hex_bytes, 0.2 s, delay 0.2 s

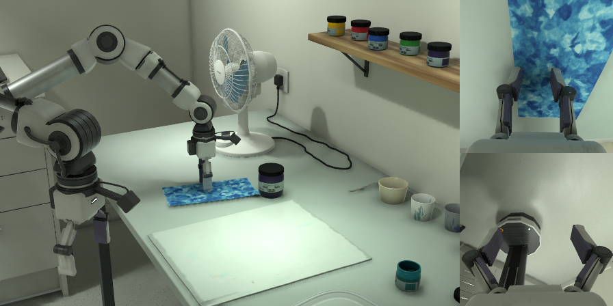R -249 567 953, 0 100 0, -33 0 -94, 96. L -84 784 1736, 0 100 0, 25 0 -97, 42. Camera 806, -1 37 93, 100 2 0

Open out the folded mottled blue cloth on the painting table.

8008008008008008000008027FE81D8008008008F4
